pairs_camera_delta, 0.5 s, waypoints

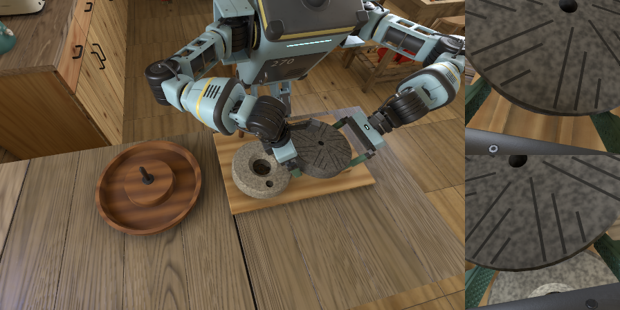R 165 2 636, 45 38 81, 22 83 -52, 110. L 310 -15 677, -71 53 46, -28 -82 51, 110. Base. Camera 634, 3 -54 -84

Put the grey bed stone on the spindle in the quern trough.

R: position x=+9 y=-9 z=-6 rotation rx=+0.4 ry=+4.4 rz=-2.7 | L: position x=-10 y=-14 z=-20 rotation rx=-0.2 ry=+0.4 rz=+0.1
